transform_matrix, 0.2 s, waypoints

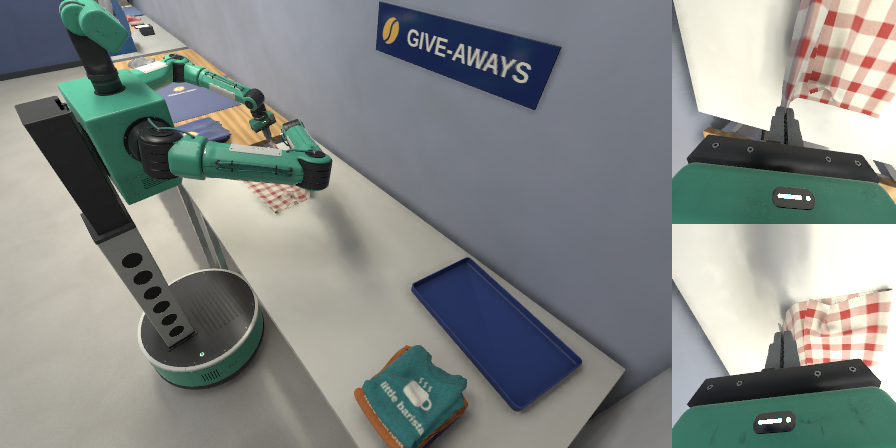R 590 -171 129, 20 -1 -98, -97 10 -20, 2. L 629 166 129, 20 -1 -98, -97 10 -20, 2. Base. Camera -102 -1144 950, 48 55 -69, 75 -66 0
right matrix: -0.099 -0.974 0.202 0.590 -0.995 0.098 -0.014 -0.171 -0.006 -0.202 -0.979 0.129; gripper: 0.002
left matrix: -0.100 -0.974 0.204 0.629 -0.995 0.099 -0.014 0.166 -0.007 -0.204 -0.979 0.129; gripper: 0.002
base: 0.000 0.000 0.000

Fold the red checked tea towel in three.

right matrix: -0.099 -0.967 0.235 0.563 -0.995 0.097 -0.019 -0.169 -0.004 -0.235 -0.972 0.129; gripper: 0.000
left matrix: -0.100 -0.966 0.237 0.601 -0.995 0.098 -0.019 0.168 -0.005 -0.238 -0.971 0.129
